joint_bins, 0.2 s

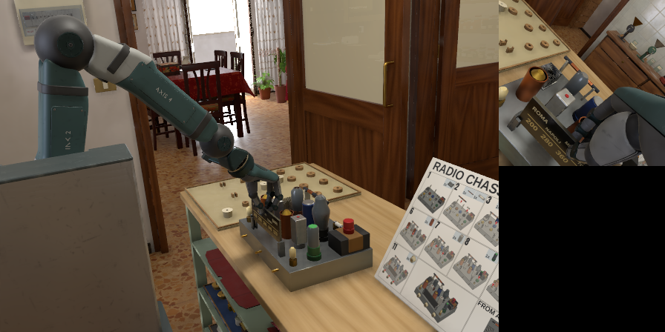R joints 80 3 133 5 2, 151 -437 957, 3 -2 -100, 14 -99 2, 0, tips 15 40 125, 20 55 125, 3 53 125. Torso joints 575. Base. Camera -818 -55 1422, 89 -32 -32, -37 -93 -8

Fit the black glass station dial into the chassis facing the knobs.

128 129 130 125 130 1 128 128 128 128 128 128 128 128 128 128 128 128 128
